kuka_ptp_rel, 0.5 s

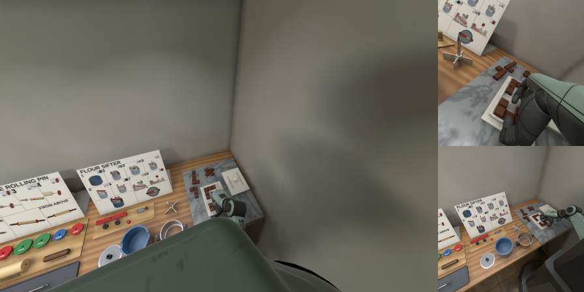R joints -61 -13 113 25 -70 -26, 164 378 45, -16 1 -99, 2 100 1, 22, tips 22 27 130, 23 82 130, 8 53 82, -13 50 72. Torso joints 796. Base. Head 67 47. Camera 60 72 916, 26 62 -74, 92 -38 0

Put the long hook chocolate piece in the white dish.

PTP_REL {A1 -8.23, A2 17.62, A3 -15.53, A4 5.42, A5 -9.16, A6 -24.05}
GRIP(18.8)
SET_thumb({thumb_x 0.0, thumb_y 1.6, thumb_z 0.3})
SET_middle({middle_x 0.0, middle_y 0.5, middle_z 3.6})
SET_ring({ring_x 0.0, ring_y -1.0, ring_z 6.2})
